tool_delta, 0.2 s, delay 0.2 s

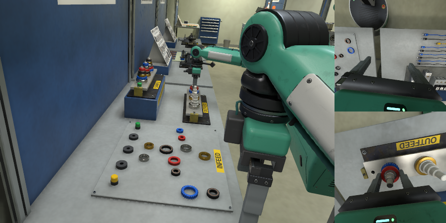R 193 453 1431, 1 100 0, -8 0 -100, 51. L 133 243 294, 0 100 1, -24 1 -97, 110. Camera 537, 3 40 92, 100 -7 0

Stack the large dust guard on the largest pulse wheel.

R500500509500500500491 L500500500500500500500
